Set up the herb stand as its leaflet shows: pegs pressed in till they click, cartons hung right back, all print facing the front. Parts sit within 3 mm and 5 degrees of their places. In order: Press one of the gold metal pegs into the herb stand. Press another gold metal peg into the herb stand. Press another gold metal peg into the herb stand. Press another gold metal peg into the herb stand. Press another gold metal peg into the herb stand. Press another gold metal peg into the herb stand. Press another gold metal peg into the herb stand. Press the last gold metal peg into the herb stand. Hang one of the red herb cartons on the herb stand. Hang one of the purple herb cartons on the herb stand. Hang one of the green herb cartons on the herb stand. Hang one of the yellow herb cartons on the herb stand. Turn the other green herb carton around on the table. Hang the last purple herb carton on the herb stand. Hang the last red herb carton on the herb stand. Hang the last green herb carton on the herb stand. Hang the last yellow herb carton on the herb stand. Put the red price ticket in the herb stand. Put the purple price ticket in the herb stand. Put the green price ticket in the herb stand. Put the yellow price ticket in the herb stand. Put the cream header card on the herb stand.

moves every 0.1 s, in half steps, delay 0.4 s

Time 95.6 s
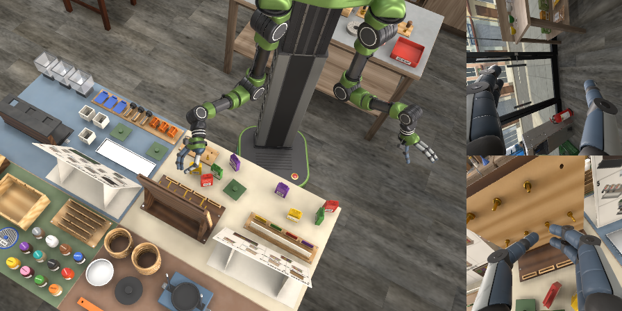C560 R479887451456557431428524565016t500483645i512516647m488516647e553876557 L745885469555550433469587539126t500575645i512426647m488426647e670877561

R548556578540506465500
R548554580540506465500
R551552581541506467500
R551552581542504467500
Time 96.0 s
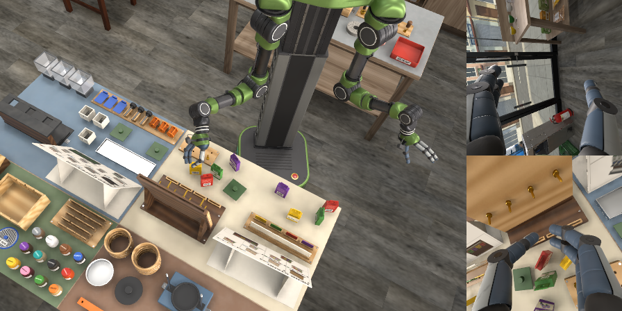C560 R486897464467578447435522573016t500483645i512516647m488516647e557877560 L745885469555550433469587539126t500575645i512426647m488426647e670877561

R551552581542504467500
R548554578542506467500
R546556572541506467500
R539560564541506467500
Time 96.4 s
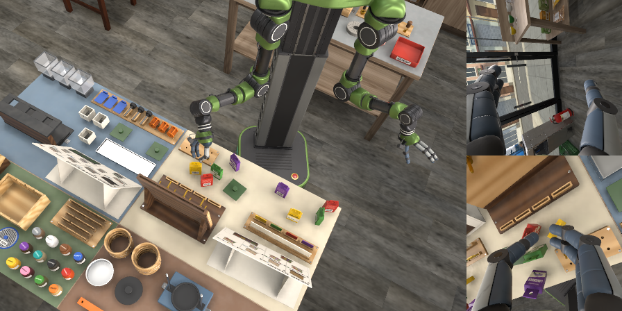C560 R494906477481592466441516579016t500483645i512516647m488516647e559877562 L745885469555550433469587539126t500575645i512426647m488426647e670877561

R532564551539506468500
R521568536532506474500
R512566519522504481500
R505550509514502490500
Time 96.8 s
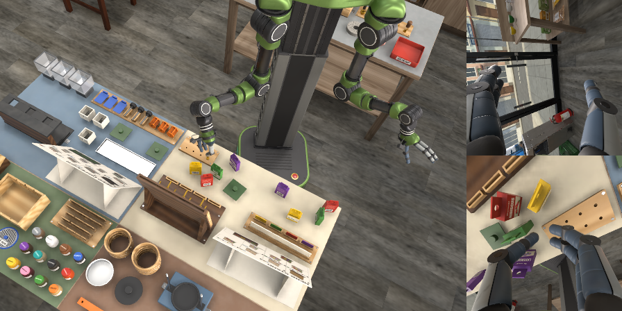C560 R502915489497599489445508583016t500483645i512516647m488516647e560877563 L745885469555550433469587539126t500575645i512426647m488426647e670877561

R501530504
hold
hold
hold
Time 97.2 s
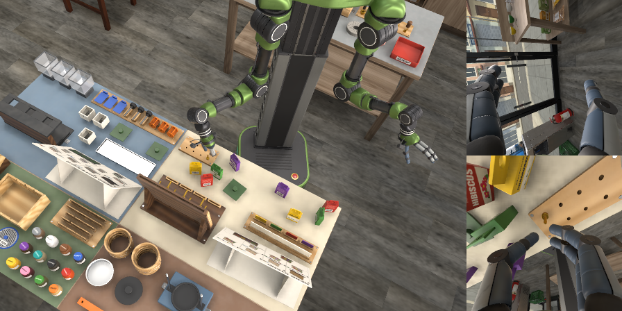C560 R505926495511599506448501586016t500483645i512516647m488516647e558877561 L745885469555550433469587539126t500575645i512426647m488426647e670877561

hold
R501512502498500501500
R499524502
R499542502
R499552502
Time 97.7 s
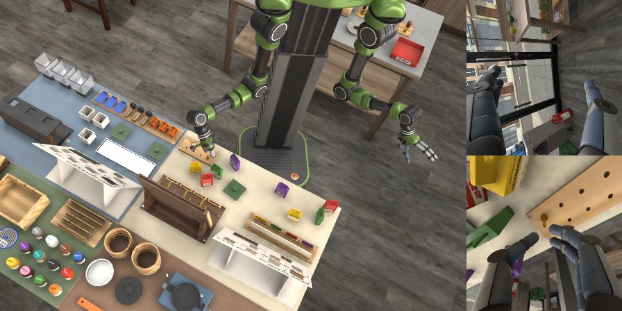C560 R505929495512599508448499586016t500483645i512516647m488516647e557877560 L745885469555550433469587539126t500575645i512426647m488426647e670877561

R501550502
R501540502
R501524502
hold
